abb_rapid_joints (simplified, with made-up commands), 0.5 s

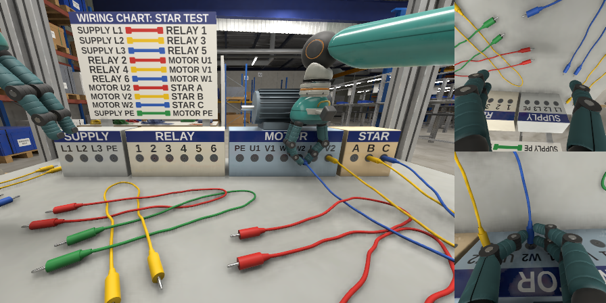R joints 89 49 -59 75 80 -93 -48, 595 -194 64, 6 0 -100, -2 100 0, 6, tips 0 -12 145, 12 12 146, -12 12 146. L joints 77 91 -44 123 95 -90 -36, 428 309 159, 20 0 -98, -1 100 -1, 126, tips 0 75 145, 12 -74 147, -12 -74 147. Torso joints 452. Base. Head 0 15. Camera 199 0 184, 97 0 -26, 0 -100 0
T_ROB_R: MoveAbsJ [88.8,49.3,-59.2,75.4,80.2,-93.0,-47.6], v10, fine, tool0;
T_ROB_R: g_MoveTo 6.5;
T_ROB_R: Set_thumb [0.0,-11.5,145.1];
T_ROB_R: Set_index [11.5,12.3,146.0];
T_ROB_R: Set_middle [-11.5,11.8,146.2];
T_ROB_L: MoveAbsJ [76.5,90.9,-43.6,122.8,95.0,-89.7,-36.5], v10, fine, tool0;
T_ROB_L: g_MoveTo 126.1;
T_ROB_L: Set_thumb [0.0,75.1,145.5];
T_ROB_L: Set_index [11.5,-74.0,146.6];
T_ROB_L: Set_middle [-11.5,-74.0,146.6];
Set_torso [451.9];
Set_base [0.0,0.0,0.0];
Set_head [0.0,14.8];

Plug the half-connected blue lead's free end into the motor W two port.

T_ROB_R: MoveAbsJ [87.4,51.8,-59.6,81.9,78.2,-90.7,-44.5], v60, fine, tool0;
T_ROB_R: g_MoveTo 7.6;
T_ROB_R: Set_thumb [0.0,-13.3,145.2];
T_ROB_R: Set_index [11.5,13.8,146.0];
T_ROB_R: Set_middle [-11.5,13.3,146.2];
T_ROB_L: MoveAbsJ [76.6,91.1,-43.5,122.9,95.1,-89.7,-36.4], v10, fine, tool0;
Set_base [0.1,0.0,0.0];
